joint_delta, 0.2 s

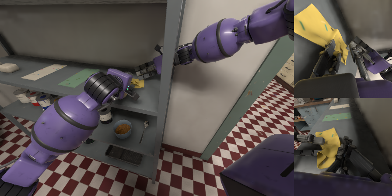R joints -16 132 21 88 35 36 -90, 719 -274 960, 58 69 -44, 62 -72 -31, 0. L joints 88 26 -39 111 -161 72 -70, 674 -192 961, 73 -55 -41, 12 -49 87, 42. Torso joints 295. Camera 213 -42 1232, 68 -38 -62, -48 -87 0

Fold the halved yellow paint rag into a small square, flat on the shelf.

R547491479530486470523500 L499500499499499498500499
